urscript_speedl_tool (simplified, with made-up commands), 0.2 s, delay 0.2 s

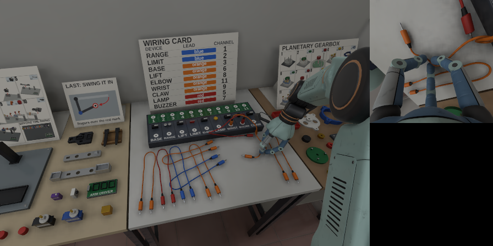R 319 582 418, -24 96 -15, 82 28 50, 8, tips 0 -19 146, 8 3 146, -8 3 146. Base. Camera 598, 0 72 70, 100 0 0

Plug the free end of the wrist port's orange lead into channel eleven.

speedl(in_tool([0.000, 0.000, 0.000, 0.00, 0.00, 0.00]), a=5)
rq_move(197)
set_thumb([0.000, -0.005, 0.000])
set_index([0.024, 0.019, -0.001])
set_middle([-0.029, 0.019, -0.001])
set_base([0.000, 0.000, 0.00])
